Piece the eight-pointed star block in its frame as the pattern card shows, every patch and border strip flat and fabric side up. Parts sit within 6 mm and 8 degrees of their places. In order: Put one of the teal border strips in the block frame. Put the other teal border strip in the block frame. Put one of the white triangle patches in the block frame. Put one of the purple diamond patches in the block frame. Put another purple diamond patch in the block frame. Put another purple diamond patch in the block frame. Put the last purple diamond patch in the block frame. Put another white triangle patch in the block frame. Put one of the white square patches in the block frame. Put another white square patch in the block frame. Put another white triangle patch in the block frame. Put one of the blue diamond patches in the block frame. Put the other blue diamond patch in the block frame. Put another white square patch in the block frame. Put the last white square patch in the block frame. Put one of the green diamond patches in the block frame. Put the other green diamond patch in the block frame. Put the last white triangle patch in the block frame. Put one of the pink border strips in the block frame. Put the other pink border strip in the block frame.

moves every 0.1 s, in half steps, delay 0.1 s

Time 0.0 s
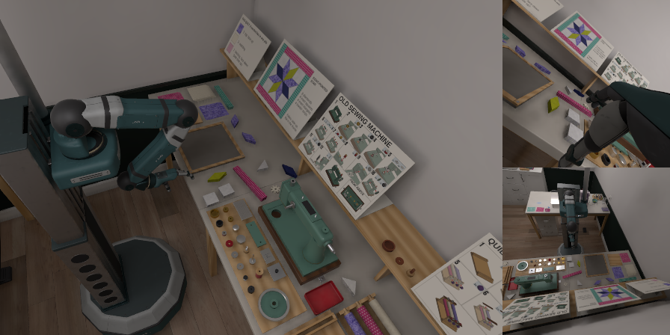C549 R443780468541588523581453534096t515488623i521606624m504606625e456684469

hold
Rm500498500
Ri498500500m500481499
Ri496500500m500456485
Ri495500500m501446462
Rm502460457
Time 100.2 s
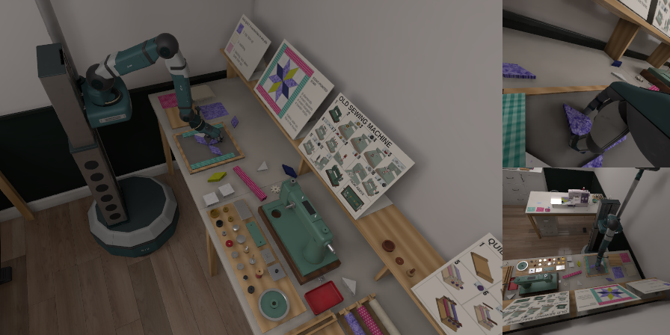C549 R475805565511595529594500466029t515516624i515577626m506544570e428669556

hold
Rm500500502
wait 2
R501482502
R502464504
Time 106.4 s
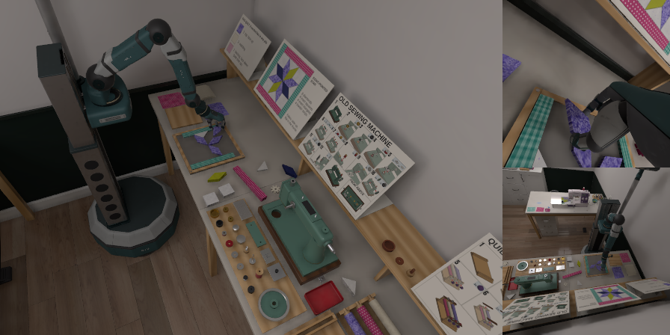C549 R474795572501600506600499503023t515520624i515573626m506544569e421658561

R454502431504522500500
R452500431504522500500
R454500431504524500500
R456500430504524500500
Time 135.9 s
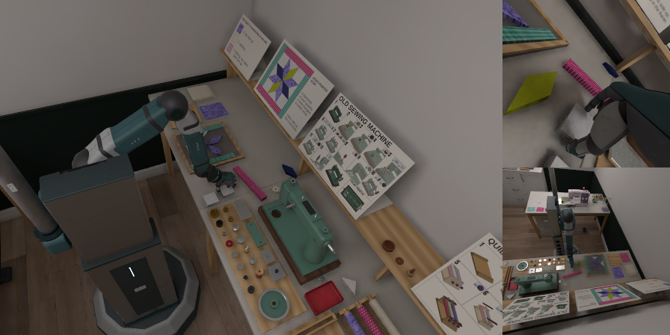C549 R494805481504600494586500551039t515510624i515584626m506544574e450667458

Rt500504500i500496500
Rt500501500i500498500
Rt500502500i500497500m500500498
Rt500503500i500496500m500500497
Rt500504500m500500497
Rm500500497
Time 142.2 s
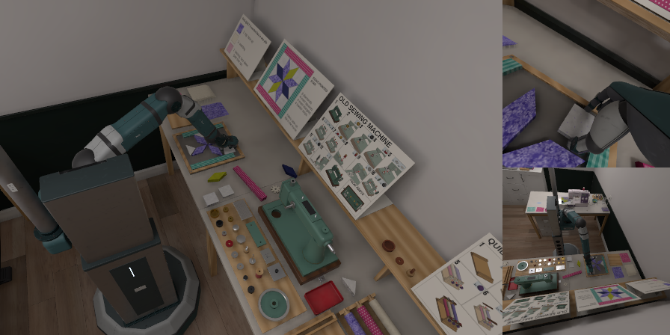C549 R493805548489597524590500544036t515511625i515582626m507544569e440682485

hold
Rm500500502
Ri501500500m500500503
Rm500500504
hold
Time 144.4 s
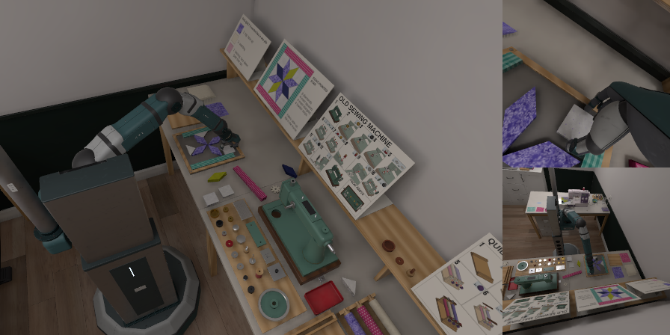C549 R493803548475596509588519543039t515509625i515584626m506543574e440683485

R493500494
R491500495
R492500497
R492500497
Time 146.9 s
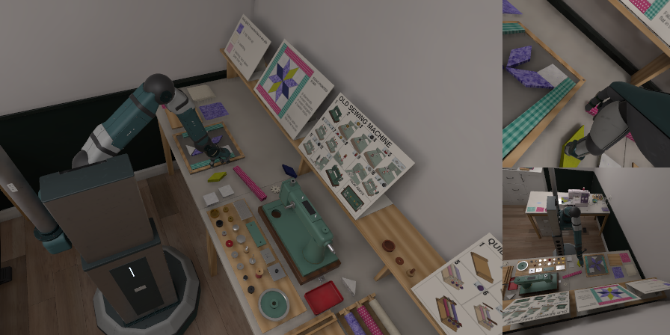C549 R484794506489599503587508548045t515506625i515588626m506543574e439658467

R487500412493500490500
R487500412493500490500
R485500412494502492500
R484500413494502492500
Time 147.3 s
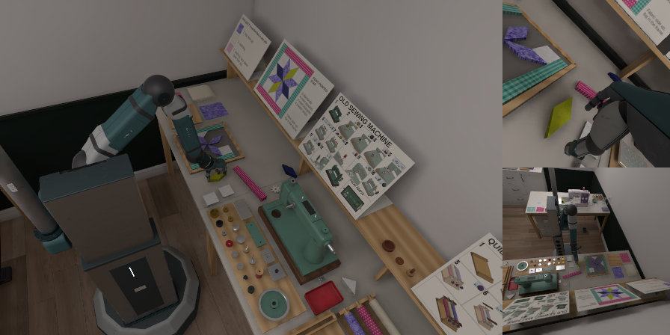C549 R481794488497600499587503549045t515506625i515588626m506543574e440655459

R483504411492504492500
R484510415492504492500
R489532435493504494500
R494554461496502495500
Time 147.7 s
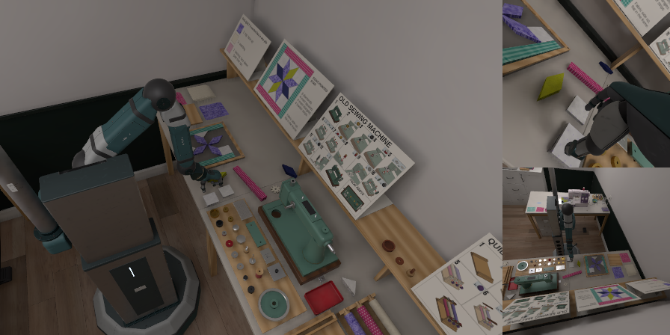C549 R477795471502600495589500546045t515506625i515588626m506543574e444656453

R499554483
R501540493
R501520497
R499506498
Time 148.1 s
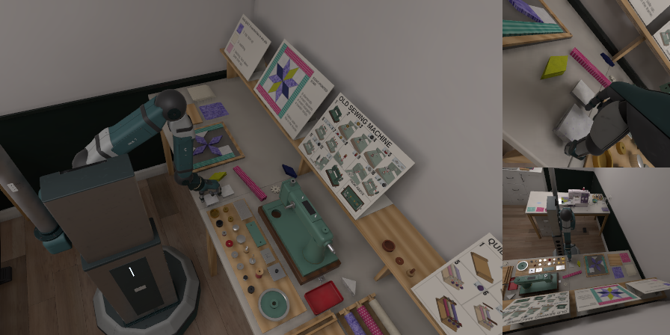C549 R477805467503600493589500546045t515505625i515588626m506543574e450664454

hold
hold
R498498501
Rt500504500i500497500
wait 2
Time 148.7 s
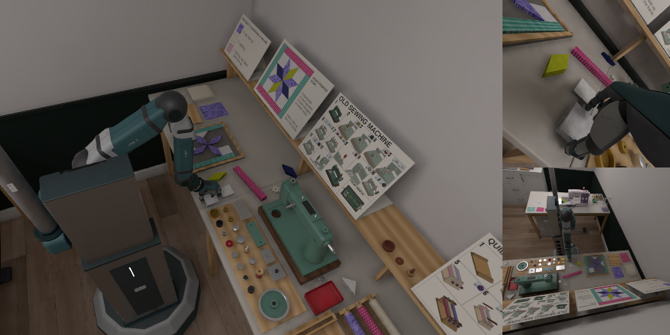C549 R476805467504600494589500546041t515509625i515586626m506543574e450664454

Rt500503500i500497500
Rt500503500
Rt500503500i500497500
Rt500503500i500497500
Rt500498500i500501500
Rt500502500i500498500m500500499
Rm500500497
hold
Rt500503500i500497500m500500497
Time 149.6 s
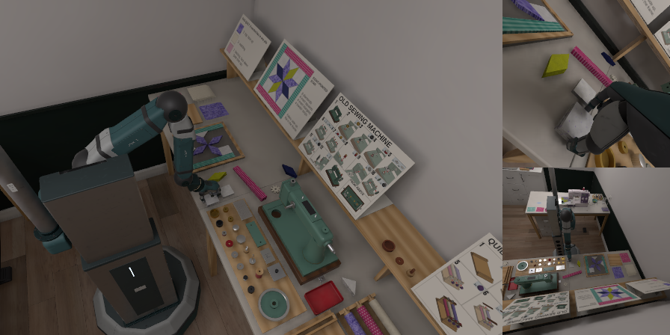C549 R476805467504600494589500546037t515511625i515583626m507544572e450664454

Rm500500497
hold
Rt500503500m500500498
R500498500
R498496501
R498494501
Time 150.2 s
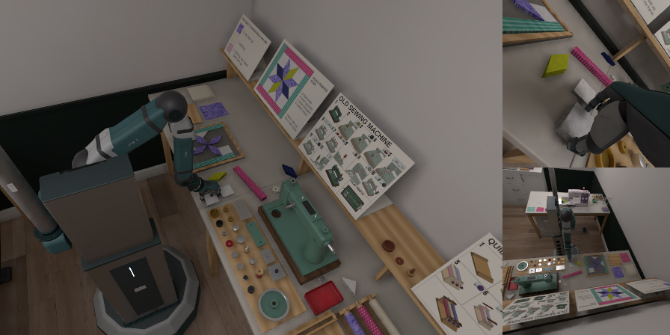C549 R477805467504600494589500546036t515512625i515582626m507544568e450664454

R498492501
R500490500
R500478500
R499462503500500500500
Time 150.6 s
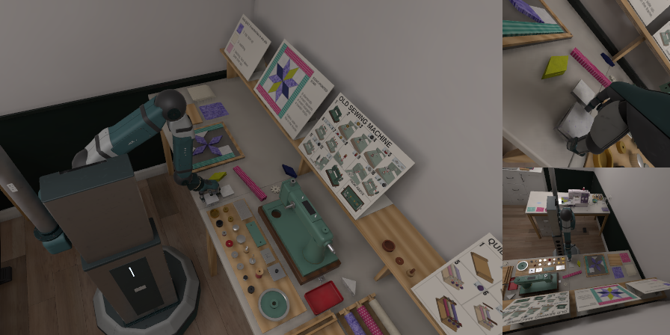C549 R476803467503600494589500546036t515512625i515582626m507544568e448661453

R492448517503498501500
R486442532507498501500
R477458556512498501500
R470480575514498502500
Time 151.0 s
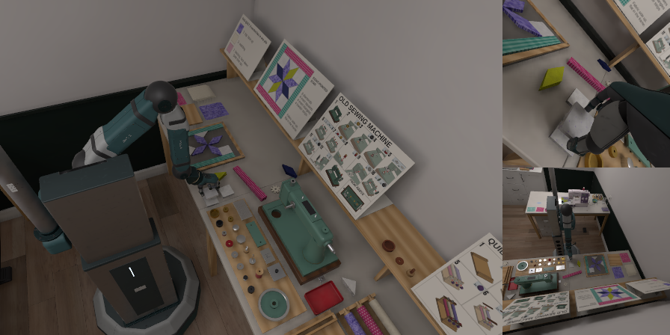C549 R474792472503600497589498546036t515512625i515582626m507544568e440652454

R464496586517496503500
R463500589518496505500
R461500589518498505500
R463500590518498505500
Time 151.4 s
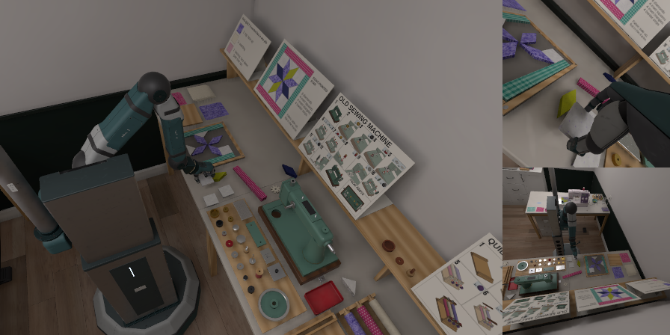C549 R467791490500600508588496548036t515512625i515582626m507544568e435653464

R463502590518498507500
R463502590518498507500
R463500589518498507500
R462498587517500510500
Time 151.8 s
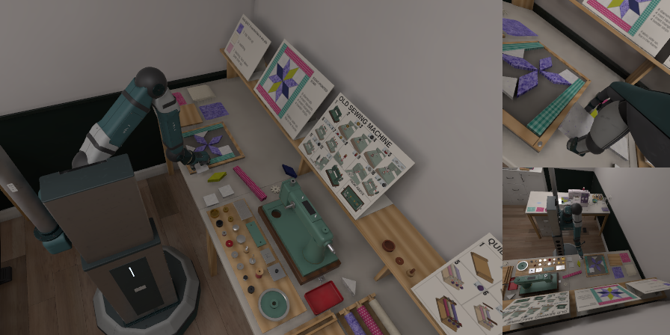C549 R460791508496598521587494549036t515512625i515582626m507544568e430655474

R463498589517500510500
R464500588517500510500
R462500587517500510500
R460498588516500512500
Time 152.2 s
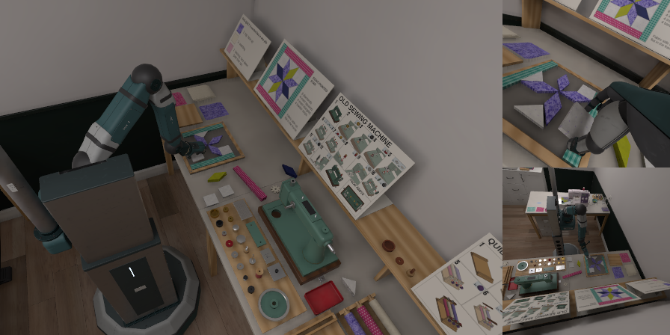C549 R453791526489594532588494548036t515512625i515582626m507544568e425658482

R460496588516502512500
R462496587516502512500
R462498587517502514500
R464502586515502515500
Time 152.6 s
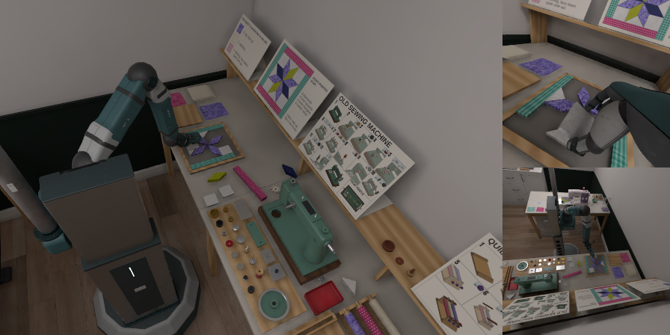C549 R445790545481588543589496546036t515512625i515582626m507544568e419662489

R470522570512502512500
R479542551509502509500
R488548527
R496538511503500501500
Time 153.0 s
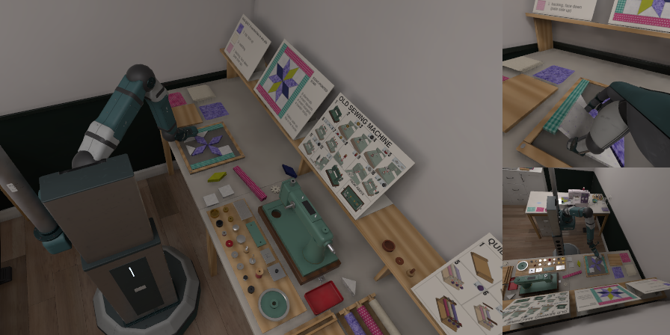C549 R439796559475583550589500545036t515512625i515582626m507544568e417670495

R500522500
R502510499
R502508499
R500508500
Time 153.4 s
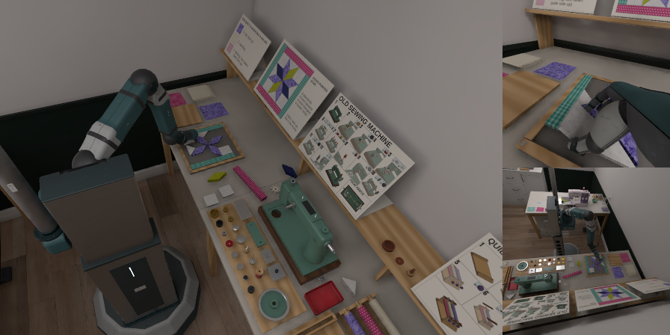C549 R439800559475583550589500545036t515512625i515582626m507544568e418674497

R499508503
R498506505503500501500
R496506506
R496506506
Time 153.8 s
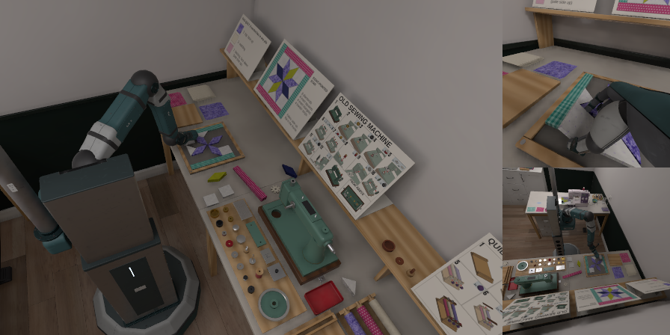C549 R439802560475582551590500545036t515512625i515582626m507544568e418676498

R498506505
R497506503
R497504503
R499504503
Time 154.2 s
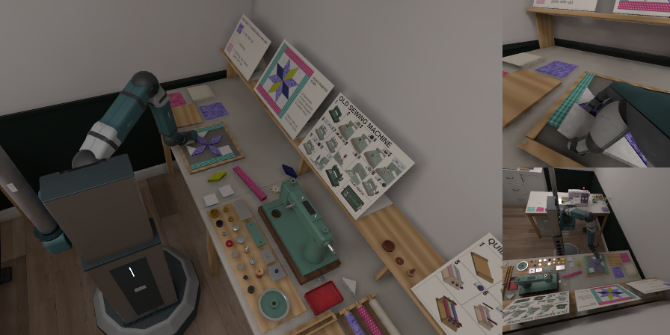C549 R438803561474582551589500545036t515512625i515582626m507544568e417677499

hold
Ri500497499
Rt500503499
Rt500504500i500496500
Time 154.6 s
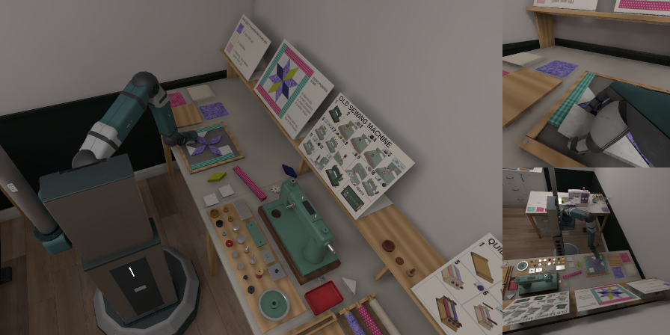C549 R438803561474582551589500545035t515512625i515581625m507544568e418677499

hold
R497502499t500504500
R497502497
R498504496
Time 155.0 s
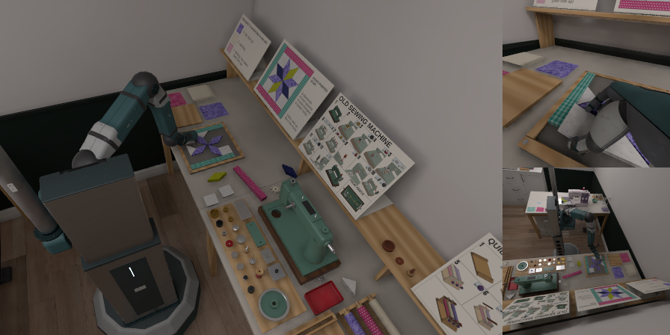C549 R438804561474582551589500545034t515513625i515581626m507544568e417677499

hold
R499502498
hold
hold
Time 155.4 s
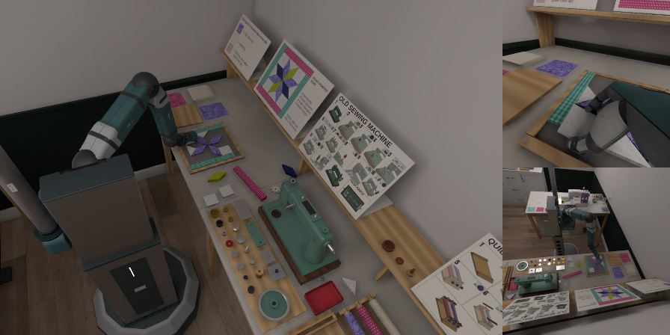C549 R438804561474582551589500545034t515513625i515581626m507544568e418678499

hold
hold
R500502500
hold
R500504500
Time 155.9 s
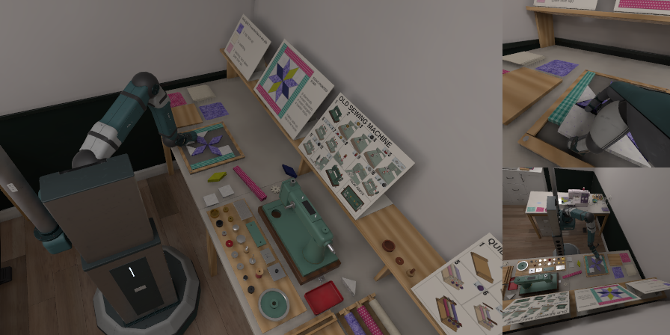C549 R438804561474582551589500545034t515513625i515581626m507544568e418678499

R500504500
R500504500
hold
R498502501
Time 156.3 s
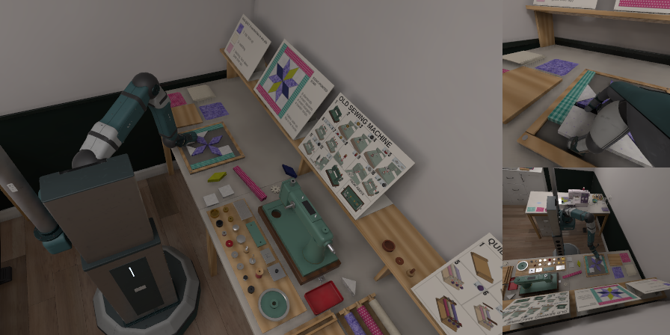C549 R438805560474582551589500545034t515513625i515581626m507544568e418678499

hold
hold
hold
R501500502
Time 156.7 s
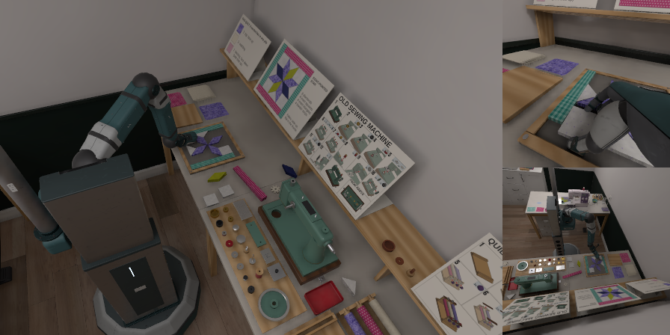C549 R438805561474582551589500545034t515513625i515581626m507544568e418679499

R500500504t500503500
Rt500501500i500499500
Rt500499500i500501500
Rt500497500i500503500
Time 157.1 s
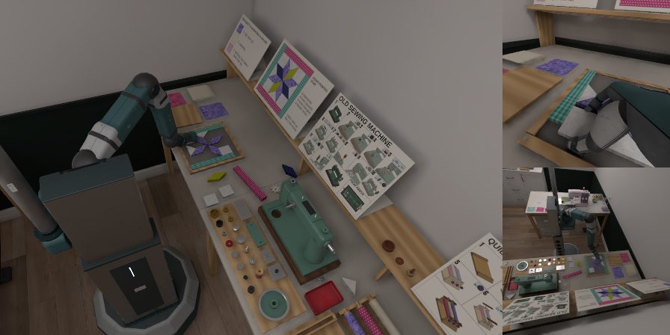C549 R438805561474582551589500545035t515512625i515582626m507544568e418679499

Rt500497500i500503500
hold
Rm500500503
Rt500499500m500500504
Rm500500504
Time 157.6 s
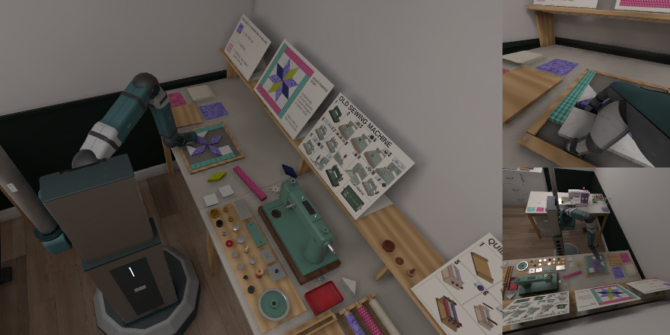C549 R438805561474582551589500545039t515510625i515585626m507543570e418679499

Rm500500503
hold
R500500500502500499500
R500498500
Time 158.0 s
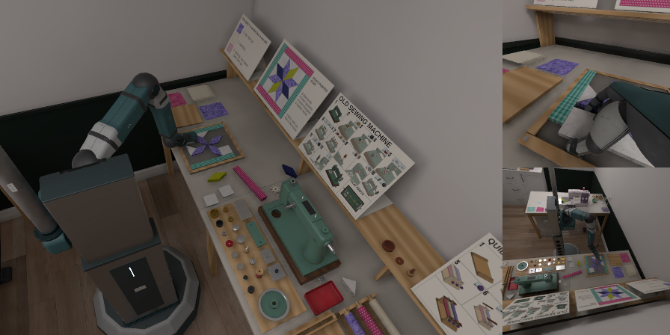C549 R438805561474582552589500545040t515509625i515585626m507543574e418679499

R500498500503498497500
R498496501503496492500
R498496501504494489500
R496496502506494489500m500500501
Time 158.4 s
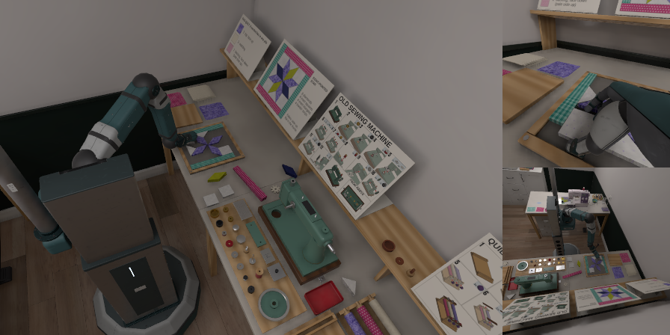C549 R438805561476582553588495548040t515509625i515585626m507543574e418679500

R496498502508494488500
R497498499506494489500
R497498499504494489500
R498498501503496492500
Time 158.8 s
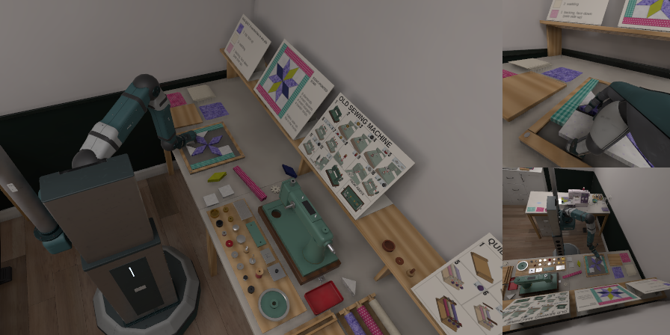C549 R437804561481581555585485551040t515509625i515585626m507543575e418681500

R498500501504498494500
hold
R501500502
R506500504
